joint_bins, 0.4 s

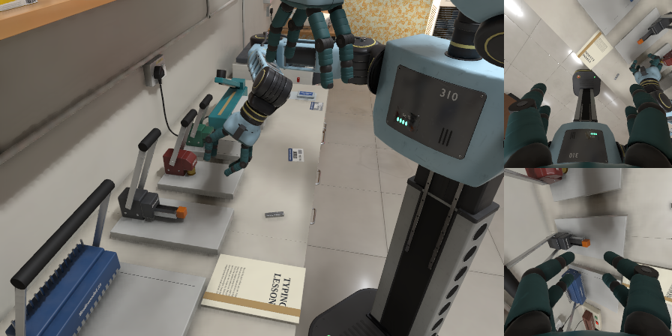R joints 81 69 -81 132 -125 94 111, 463 -284 205, 47 -27 -84, -52 69 -51, 39, tips 19 -26 131, 19 30 131, -19 30 131, -19 -30 131. L joints 138 -8 -104 37 -44 115 -40, 445 -20 513, 0 0 -100, 0 -100 0, 112, tips 19 66 131, 19 -66 131, -19 -66 131, -19 66 131. Torso joints 754. Camera 804 395 690, -45 -70 -56, -84 54 0

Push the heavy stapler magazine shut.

116 73 97 76 80 139 130 23 128 134 128 128 119 128 128 119 128 128 137 128 129 128 128 129 128 128 129 255 128 128 128 128 128 128 128 128 128 128 128 128 128
